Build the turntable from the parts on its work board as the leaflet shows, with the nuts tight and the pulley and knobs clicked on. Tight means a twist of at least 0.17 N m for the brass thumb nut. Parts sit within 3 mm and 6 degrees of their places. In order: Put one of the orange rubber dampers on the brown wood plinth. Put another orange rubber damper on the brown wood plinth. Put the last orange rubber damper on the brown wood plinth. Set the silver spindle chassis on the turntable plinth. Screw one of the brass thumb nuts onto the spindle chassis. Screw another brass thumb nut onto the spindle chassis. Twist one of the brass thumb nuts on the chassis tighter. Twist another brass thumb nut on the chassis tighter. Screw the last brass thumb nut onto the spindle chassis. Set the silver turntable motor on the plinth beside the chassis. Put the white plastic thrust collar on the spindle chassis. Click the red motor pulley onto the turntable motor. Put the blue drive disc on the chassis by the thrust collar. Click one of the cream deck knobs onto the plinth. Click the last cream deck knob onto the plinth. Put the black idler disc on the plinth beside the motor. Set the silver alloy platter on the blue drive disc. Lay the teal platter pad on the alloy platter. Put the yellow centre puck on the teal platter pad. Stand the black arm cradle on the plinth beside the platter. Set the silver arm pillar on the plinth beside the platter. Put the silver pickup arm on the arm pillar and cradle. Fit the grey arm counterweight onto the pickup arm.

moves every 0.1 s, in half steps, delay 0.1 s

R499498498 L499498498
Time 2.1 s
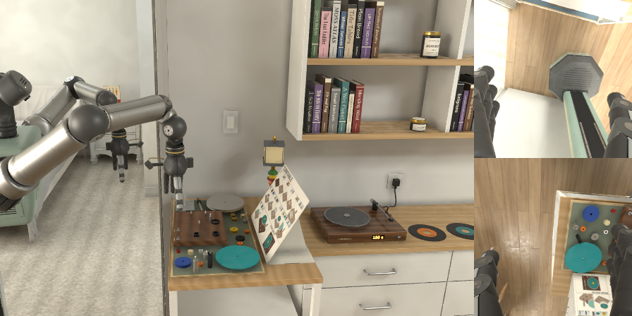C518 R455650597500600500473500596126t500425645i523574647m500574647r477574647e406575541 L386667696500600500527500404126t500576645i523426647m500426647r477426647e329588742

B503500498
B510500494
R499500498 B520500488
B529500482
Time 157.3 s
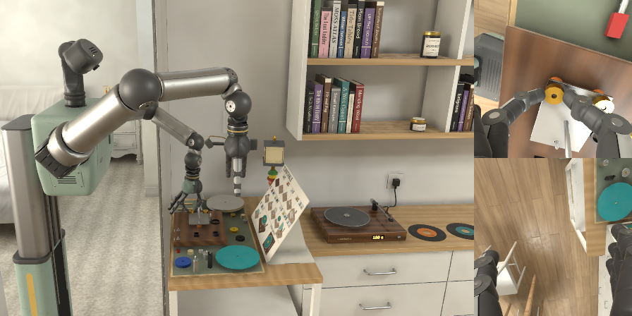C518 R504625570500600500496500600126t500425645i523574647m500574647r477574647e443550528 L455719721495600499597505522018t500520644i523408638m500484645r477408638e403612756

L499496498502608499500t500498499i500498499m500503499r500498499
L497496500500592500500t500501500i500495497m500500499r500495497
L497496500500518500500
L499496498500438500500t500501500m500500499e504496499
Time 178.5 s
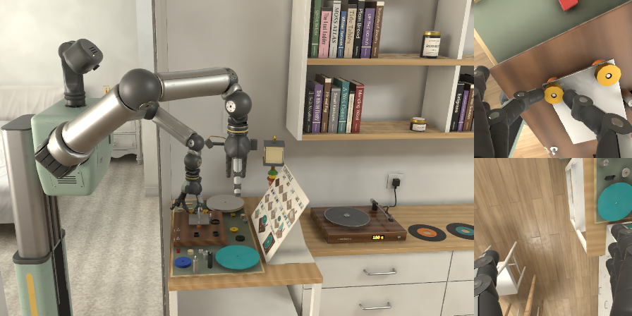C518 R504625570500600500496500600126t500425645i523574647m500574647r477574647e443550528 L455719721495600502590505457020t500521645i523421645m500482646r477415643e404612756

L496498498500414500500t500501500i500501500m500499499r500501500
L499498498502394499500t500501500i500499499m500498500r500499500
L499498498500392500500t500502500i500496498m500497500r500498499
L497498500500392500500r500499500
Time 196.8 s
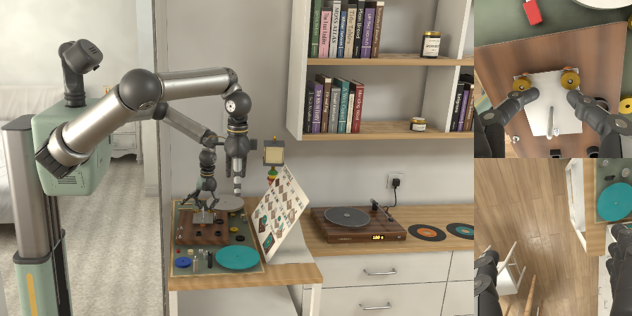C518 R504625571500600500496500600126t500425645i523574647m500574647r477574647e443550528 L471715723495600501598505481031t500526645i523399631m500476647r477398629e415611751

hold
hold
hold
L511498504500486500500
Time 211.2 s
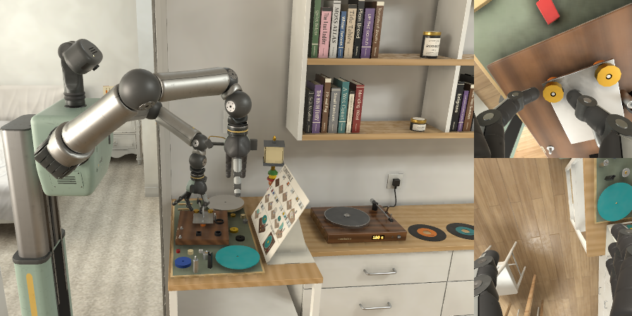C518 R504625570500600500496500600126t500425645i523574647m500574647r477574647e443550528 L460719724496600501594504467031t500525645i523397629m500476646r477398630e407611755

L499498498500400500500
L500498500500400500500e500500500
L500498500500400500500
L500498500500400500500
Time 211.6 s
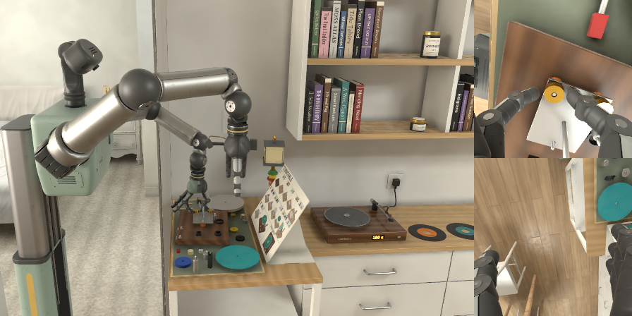C518 R504625570500600500496500600126t500425645i523574647m500574647r477574647e443550528 L460719724495600498592505539031t500525645i523397629m500476646r477398630e406612755

L499498498500400500500
L498502497500402500500
L498502497500408500500
L498500497500442500500
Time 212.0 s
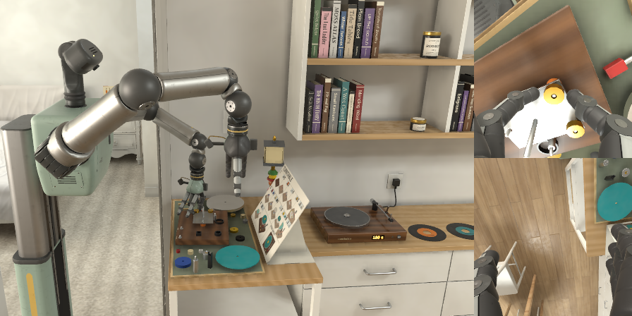C518 R504625570500600500496500600126t500425645i523574647m500574647r477574647e443550528 L460720724498600496541505591031t500526645i523397629m500476646r477398630e404613756

L499498498500478500500
hold
hold
hold
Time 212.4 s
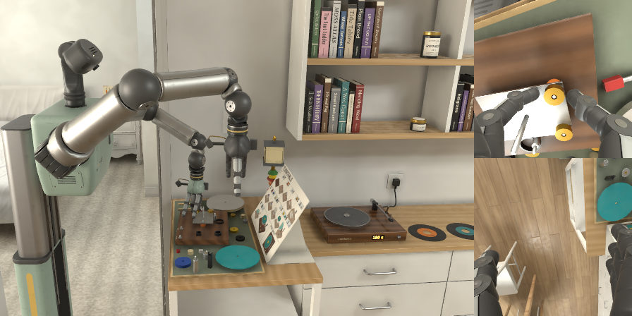C518 R504625570500600500496500600126t500425645i523574647m500574647r477574647e443550528 L460720724498600495525505597031t500526645i523397629m500476646r477398630e403613756

L498500497t500498500m500502500
L496500498500502497500t500497499m500504499
L497500500t500489497i500503502m500516495r500502502
Lt500480493i500505505m500528488r500505504
L499500498t500501501i500499499m500497502r500499499
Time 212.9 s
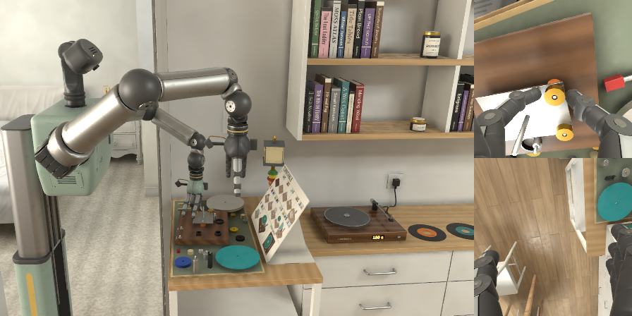C518 R504625570500600500496500600126t500425645i523574647m500574647r477574647e443550528 L460720724499600495526505597023t500523644i523398630m500481645r477398630e402613756

Lt500495498i500499500m500507498r500499499
Lt500487495i500504503m500519492r500503502
L500500497500500500500t500477490i500506505m500531484r500506505
Li500507506m500530484r500506505
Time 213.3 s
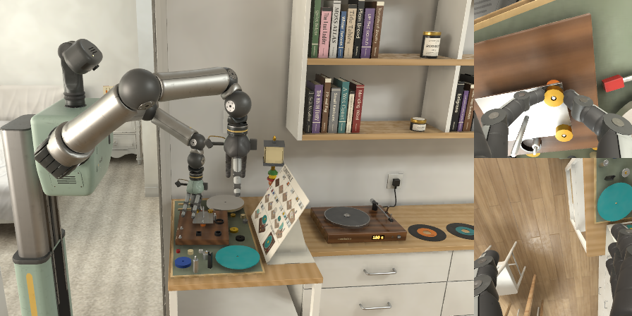C518 R504625570500600500496500600126t500425645i523574647m500574647r477574647e443550528 L460720724499600495526505597016t500520643i523400632m500485644r477400631e402613756

Lt500479491i500504503m500529484r500506505
L500500497i500503502r500507505
Li500503502r500507505
Lt500480491i500503502r500504503
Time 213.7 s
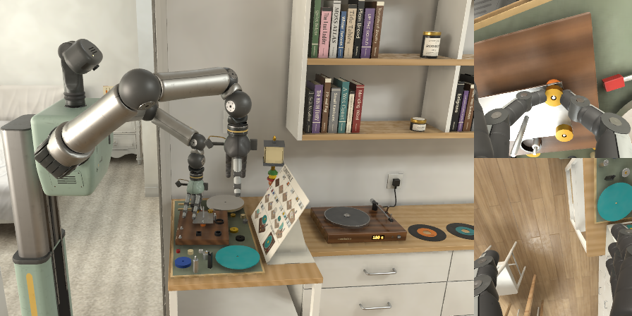C518 R504625570500600500496500600126t500425645i523574647m500574647r477574647e443550528 L460720724499600495526505596010t500516643i523409638m500488644r477407637e402613756

Li500503502r500504502
Lr500501501
hold
Lm500530484r500502501
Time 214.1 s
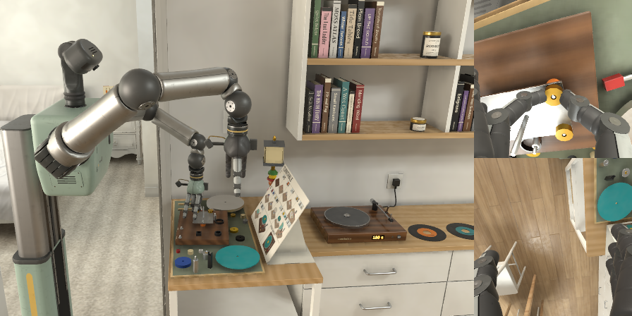C518 R504625570500600500496500600126t500425645i523574647m500574647r477574647e443550528 L460720724499600495526505596010t500516643i523412641m500487644r477413641e403614756

L498500497500508500500r500501500
L498500497500526500500
L499500498500542500500t500480491i500501500r500502501e516498495
L498502497500548500500r500505502
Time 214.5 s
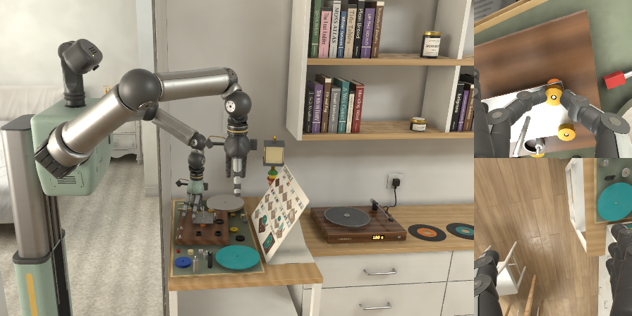C518 R504625570500600500496500600126t500425645i523574647m500574647r477574647e443550528 L460720724499600495534505594010t500516643i523412641m500487644r477414641e403613756

L498504497500542500500t500479491i500502501m500531483r500505503
L498504497501524502500i500504502r500504502
Li500505502r500504502
L498504497m500531482r500502501
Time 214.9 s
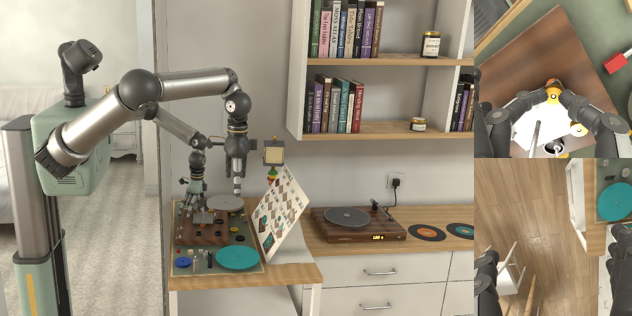C518 R504625570500600500496500600126t500425645i523574647m500574647r477574647e443550528 L460720724497600496558505582010t500515643i523415642m500487645r477418644e404613756

Li500504502r500502501
Li500504502m500531483r500502500
Lr500501500
Lr500501500
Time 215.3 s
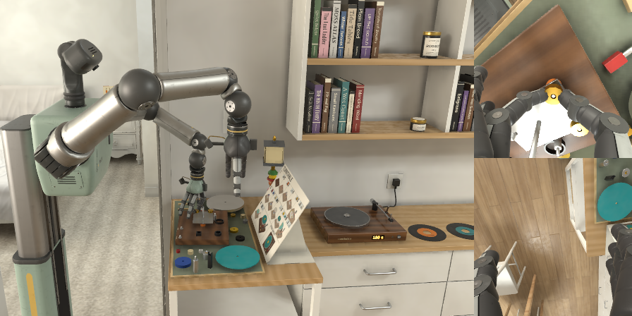C518 R504625570500600500496500600126t500425645i523574647m500574647r477574647e443550528 L460720724497600496558505581010t500515643i523421645m500487645r477422645e404613756

L498504497500514500500t500480491m500530483
L498504497500538500500
L498504497500542500500m500530484
L498504497500524500500
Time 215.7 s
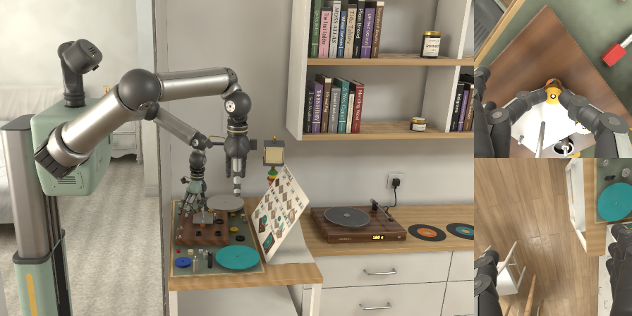C518 R504625570500600500496500600126t500425645i523574647m500574647r477574647e443550528 L460720724497600497571505570010t500515643i523422645m500487645r477422645e405613755

hold
hold
Lt500481491
Lm500529484
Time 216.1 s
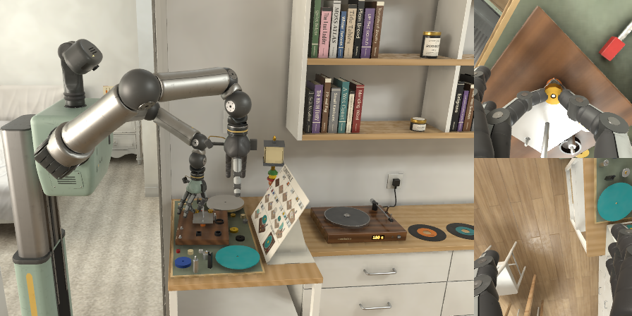C518 R504625570500600500496500600126t500425645i523574647m500574647r477574647e443550528 L460720724497600497575504566010t500515643i523422645m500487645r477422645e405613755

Lt500481492m500529485
hold
L497502500500518500500m500529484
L497504500500542500500
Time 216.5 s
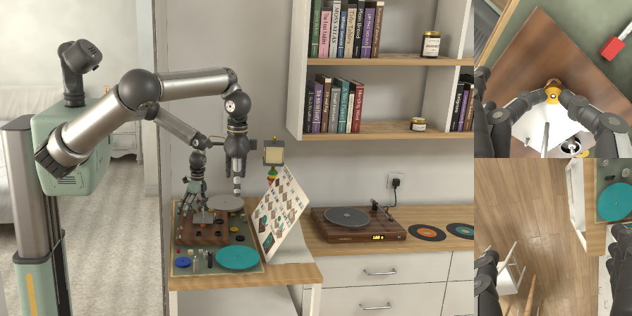C518 R504625570500600500496500600126t500425645i523574647m500574647r477574647e443550528 L460720724497600497576505565010t500515643i523422645m500487645r477422645e405613755

L497504500500540500500m500528485
L496504498500520500500t500482492
Lt500483492m500527486
L496504498501502502500t500483493m500527487
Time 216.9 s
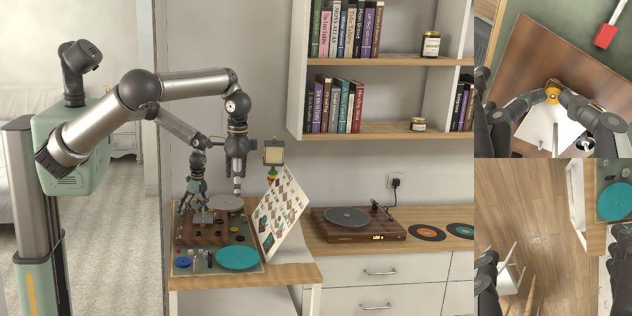C518 R504625570500600500496500600126t500425645i523574647m500574647r477574647e443550528 L460720724497600498588504548010t500515643i523422645m500487645r477422645e405613755

Lt500483493
Lt500482492m500528485
Lm500527486
Lt500483493m500526487
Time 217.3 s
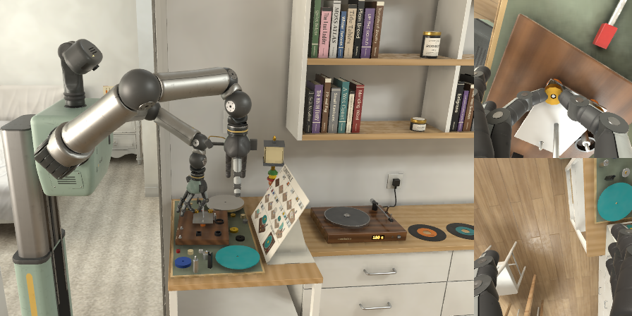C518 R504625570500600500496500600126t500425645i523574647m500574647r477574647e443550528 L460720724496600498588504547010t500515643i523422645m500487645r477422645e406613755

L497504500498504501500m500525487
L499504498498526501500m500525487
L499504498500544500500t500484493
L499504498500534500500
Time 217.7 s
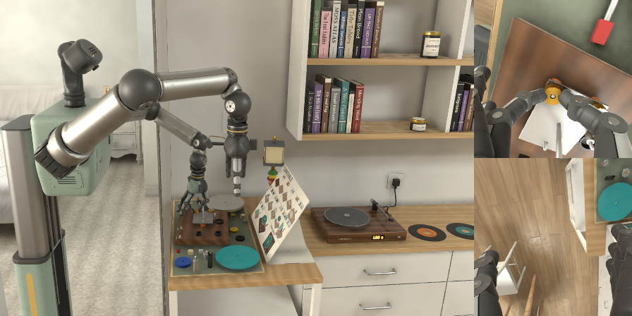C518 R504625570500600500496500600126t500425645i523574647m500574647r477574647e443550528 L460720724496600498593505536011t500515643i523422645m500486645r477422645e406613755

hold
Lt500486495m500523489
Lt500485494m500526487
Lt500482492m500529484
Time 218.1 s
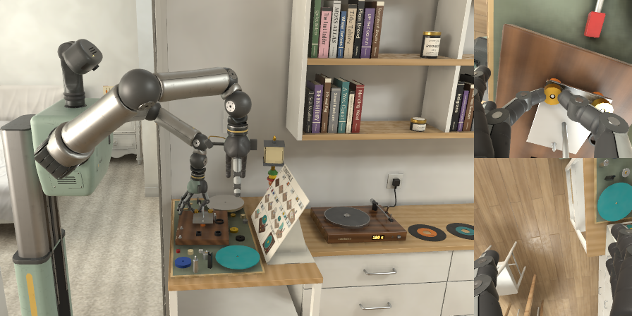C518 R504625570500600500496500600126t500425645i523574647m500574647r477574647e443550528 L460720724495600498596505527011t500515643i523422645m500486646r477422645e406613755

Lt500482492m500529485
Lt500483493
L497504500500508500500m500528486e512496496
L497502500500530500500
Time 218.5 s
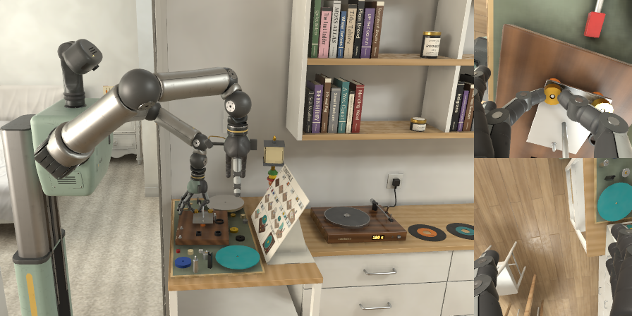C518 R504625570500600500496500600126t500425645i523574647m500574647r477574647e443550528 L460720724495600498596505526010t500515643i523422645m500486645r477422645e406613755

L497502500501544502500
L499504498500532500500m500527486
Lt500484493m500526487
Lm500526487
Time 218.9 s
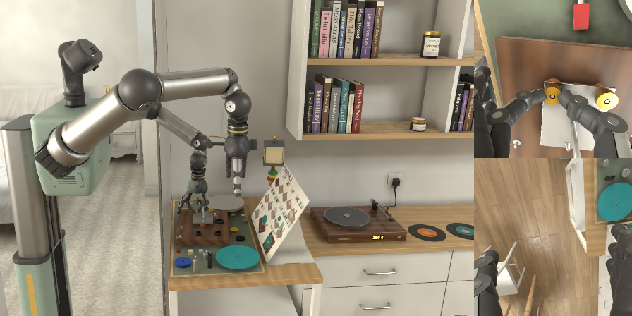C518 R504625570500600500496500600126t500425645i523574647m500574647r477574647e443550528 L460720724495600499600505504010t500515643i523422645m500486645r477422645e407612755

Lt500485494m500525488
hold
Lt500501501i500475484m500502500r500475484
Lt500494498i500479487m500513495r500479488
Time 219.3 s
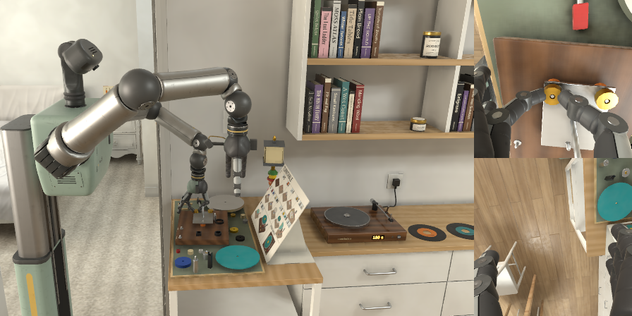C518 R504625570500600500496500600126t500425645i523574647m500574647r477574647e443550528 L460720724495600499600505504011t500515643i523422645m500486646r477422645e407612755

L497504500501510502500t500487495i500490494m500523490r500490494
L497504500501534502500t500483493i500504503m500528486r500506504
L497504500500544500500i500507505m500529485r500506505
L497504500500528500500t500484493i500507504m500528486r500507504
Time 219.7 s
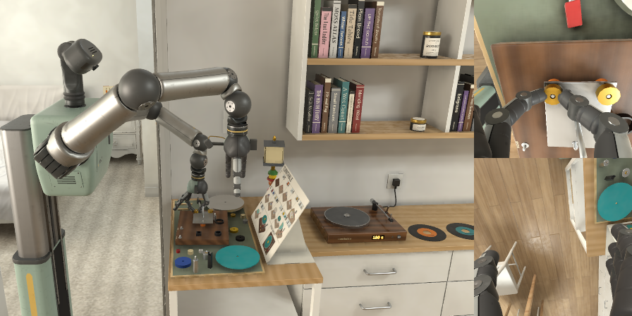C518 R504625570500600500496500600126t500425645i523574647m500574647r477574647e443550528 L460720724495600500599505489011t500515643i523407637m500486646r477408637e408612754

Li500506504m500527486r500507504
Li500506504r500505503
Li500507504r500507503
Lt500483493i500503502m500528485r500506503
